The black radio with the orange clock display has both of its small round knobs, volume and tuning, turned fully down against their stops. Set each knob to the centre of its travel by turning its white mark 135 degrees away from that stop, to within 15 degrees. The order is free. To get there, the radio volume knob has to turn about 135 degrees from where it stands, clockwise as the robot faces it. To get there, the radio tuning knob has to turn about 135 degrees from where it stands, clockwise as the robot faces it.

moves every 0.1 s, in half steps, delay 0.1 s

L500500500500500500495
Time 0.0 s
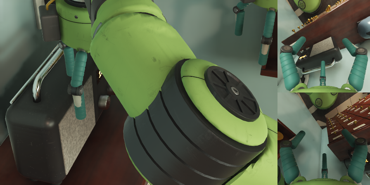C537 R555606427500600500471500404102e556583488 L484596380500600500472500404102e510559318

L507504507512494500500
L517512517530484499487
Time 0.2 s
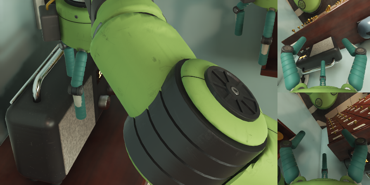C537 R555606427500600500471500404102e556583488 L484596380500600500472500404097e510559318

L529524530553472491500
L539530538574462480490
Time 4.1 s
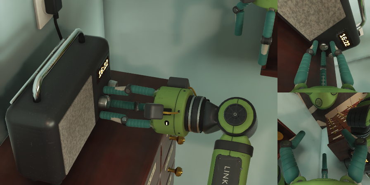C537 R555606427500600500471500404102e556583488 L486630417406510533495402518039e529663341

hold
L498500500
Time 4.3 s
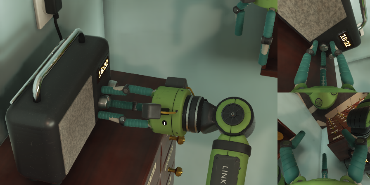C537 R555606427500600500471500404102e556583488 L485630417406510533495402518039e529663341

L500500500500500500483
hold
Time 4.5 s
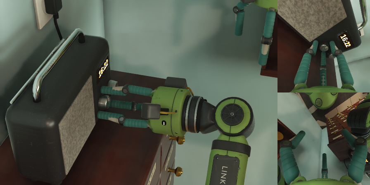C537 R555606427500600500471500404102e556583488 L485630417406510533496402518039e529663341

hold
hold
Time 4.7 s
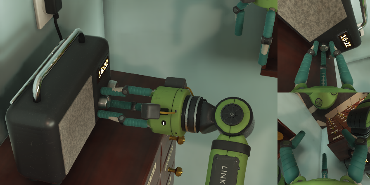C537 R555606427500600500471500404102e556583488 L485630417406510533496402518027e529663341

L500502500496500501500
L500502500477502508500e481486495
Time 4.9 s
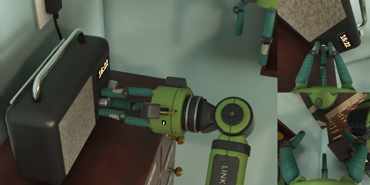C537 R555606427500600500471500404102e556583488 L485630417406510533496402518027e529663341

L500502500454506516500
L500502500425510527500
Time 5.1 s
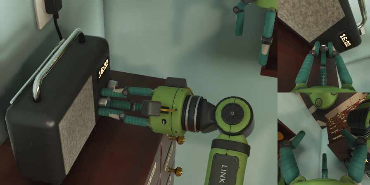C537 R555606427500600500471500404102e556583488 L485630417406510533499403526027e528662341

L500502500402512533500
L500502500389514539500
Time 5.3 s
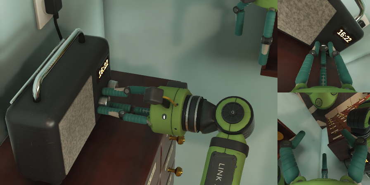C537 R555606427500600500471500404102e556583488 L485630417406510533508413548027e524659340

L500502500383514540500
L500502500381514540500e438430490
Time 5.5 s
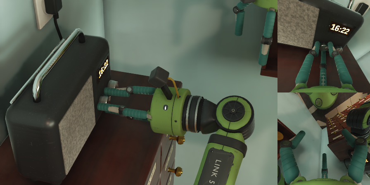C537 R555606427500600500471500404102e556583488 L485630417406510533520437575027e518655339

L500502502379514540500
L498502502379514540500
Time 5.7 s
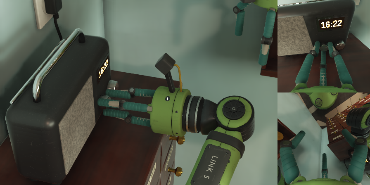C537 R555606427500600500471500404102e556583488 L485630417406510533529472592027e513649338

L498502502381514540500
L498502502385514539500
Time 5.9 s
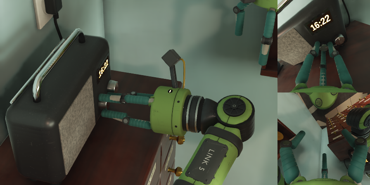C537 R555606427500600500471500404102e556583488 L485630417406510533534512593027e508642338

L498502502391514538500
L498502500408512532500
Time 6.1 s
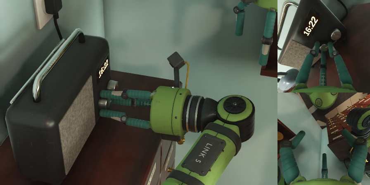C537 R555606427500600500471500404102e556583488 L485630417406510533533548581027e504635339

L498502500429508524500
L498502500460506513500
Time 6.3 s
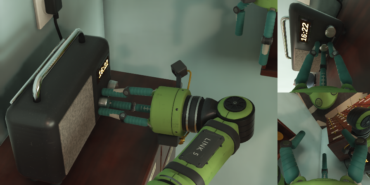C537 R555606427500600500471500404102e556583488 L485630417406510533530572563027e501629339

hold
hold
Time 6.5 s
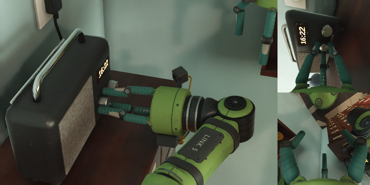C537 R555606427500600500471500404102e556583488 L485630417406510533527580553027e500625340

hold
L498502500500500498514
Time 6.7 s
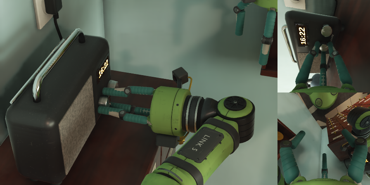C537 R555606427500600500471500404102e556583488 L485630417406510533527581552027e500625340

L498502500500500498512
hold
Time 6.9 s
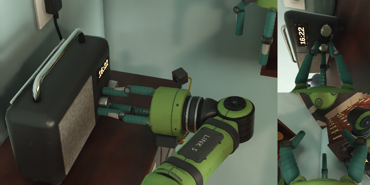C537 R555606427500600500471500404102e556583488 L485630417406510533527581552039e500625340

hold
L508498499502504500500
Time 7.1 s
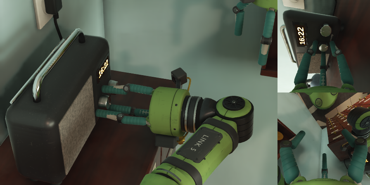C537 R555606427500600500471500404102e556583488 L485630417406511533527581552039e500625340

L519496495502508500500
L527496491508510497500
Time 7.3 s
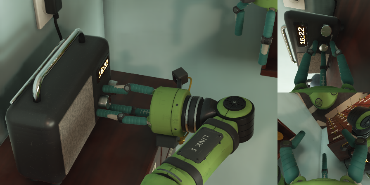C537 R555606427500600500471500404102e556583488 L485630417407511534528581552039e500625339

L529496491517510493500
L526498496536506486500
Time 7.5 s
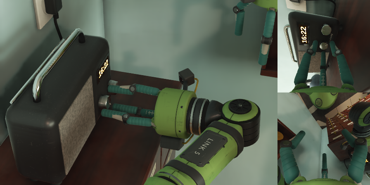C537 R555606427500600500471500404102e556583488 L488630416408511538531579553039e500625338

L523498502560500474500
L518498509583492464500
